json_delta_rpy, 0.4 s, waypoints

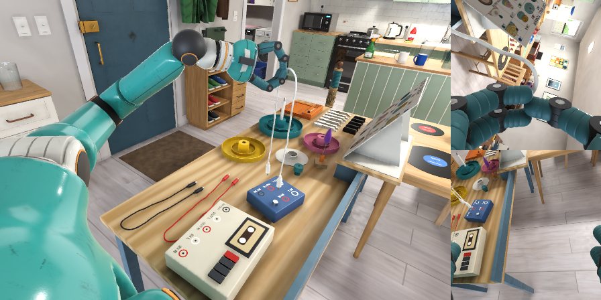R 432 -138 432, 51 62 -59, 64 -74 -22, 126, tips 0 -75 146, 12 74 147, -12 74 147. L 480 450 456, 97 0 -23, 23 19 96, 0, tips 0 7 131, 12 -2 131, -12 -2 131. Base. Camera 180 -108 607, 24 82 -52, 97 -25 4

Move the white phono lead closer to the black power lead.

{"right": {"position": {"x": -0.3, "y": -0.1, "z": 0.5}, "rotation": {"roll": -0.1, "pitch": -0.1, "yaw": 0.0}}, "left": {"position": {"x": -36.8, "y": 140.6, "z": -5.7}, "rotation": {"roll": 4.6, "pitch": 2.0, "yaw": 19.4}, "thumb": {"thumb_x": 0.0, "thumb_y": -15.9, "thumb_z": -13.1}, "index": {"index_x": 0.0, "index_y": 12.6, "index_z": -9.1}, "middle": {"middle_x": 0.0, "middle_y": 12.1, "middle_z": -8.6}}, "base": {"forward": -0.1, "left": -0.1, "turn_left": 0.0}}
